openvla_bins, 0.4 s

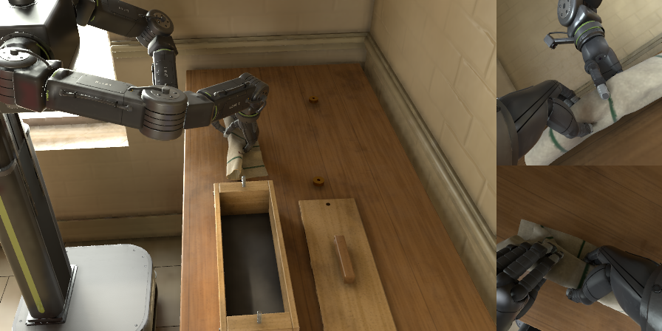R -42 -72 1464, -68 39 62, 71 56 43, 32, tips 13 17 104, 17 64 105, 3 60 104, -11 57 102, -23 60 92. L -34 -105 1503, 71 63 31, -70 59 40, 25, tips 13 -15 105, 17 -53 106, 3 -53 106, -11 -49 103, -24 -49 92. Base. Camera 893, 0 -78 -62

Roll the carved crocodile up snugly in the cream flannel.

128 128 128 128 128 128 193 127 106 131 128 146 129 128 143 129 128 144 127 128 144 127 128 128 128 128 128 128 15 128 128 128 128 128 128 128 128 128 128 128 128 128 128 128 128 128 128
